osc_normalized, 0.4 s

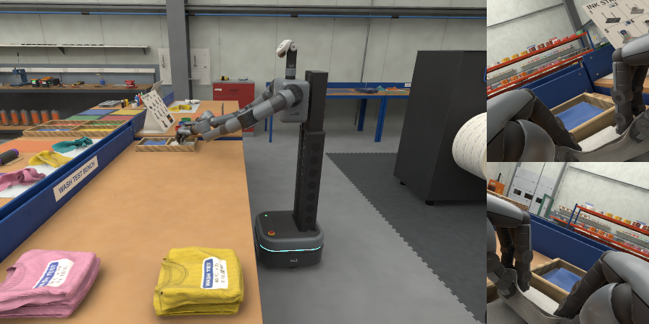R 723 -113 66, 37 38 -85, 89 11 44, 0, tips 16 38 123, 24 50 125, 6 52 126, -13 47 121. L 733 -32 67, 33 -40 -85, -88 19 -43, 0, tips 16 -40 125, 24 -55 126, 6 -54 126, -13 -48 121. Base. Camera 492 1858 606, -8 -93 -35, -100 8 1

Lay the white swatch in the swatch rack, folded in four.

[-0.001, 0.000, -0.004, 0.000, 0.000, 0.000, 0.99, 0.000, 0.000, 0.000, 0.000, 0.000, 0.000, 0.000, 0.000, 0.000, 0.000, 0.000, 0.000, -0.002, 0.001, -0.010, 0.000, 0.000, 0.000, 1.00, 0.000, 0.000, 0.000, 0.000, 0.000, 0.000, 0.000, 0.000, 0.000, 0.000, 0.000, 0.000, 0.000, 0.000, 0.000]
